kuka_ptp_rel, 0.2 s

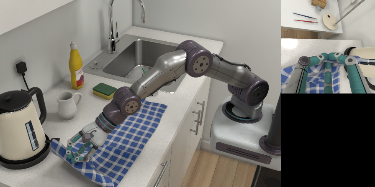R joints -49 50 71 10 77, 472 479 128, 49 57 -66, 83 -52 17, 4, tips 0 -7 120, 7 4 119, -9 5 120. Torso joints 663. Camera 38 1003 781, 33 -77 -55, -92 -40 1

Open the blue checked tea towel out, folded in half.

PTP_REL {A1 -1.28, A2 3.89, A3 -4.71, A4 -0.85, A5 0.89}
GRIP(0.0)
